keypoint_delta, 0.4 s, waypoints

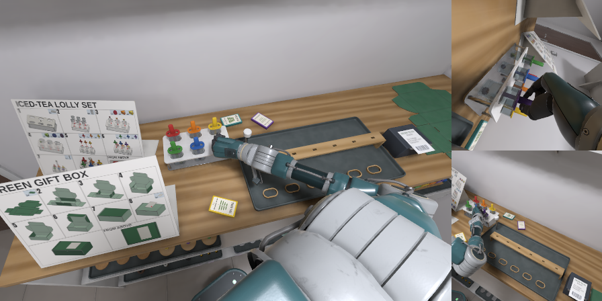R -25 590 468, -23 38 90, -97 -2 -24, 4, tips 15 33 124, 16 60 126, 7 45 63, -10 43 56, -22 42 51. Base. Head -34 54. Camera 1589, 0 82 58, 100 0 0

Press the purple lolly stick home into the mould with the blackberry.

R501505499495500499504501502t502517494i503483494m500500500r500500500l501499500 B500500500
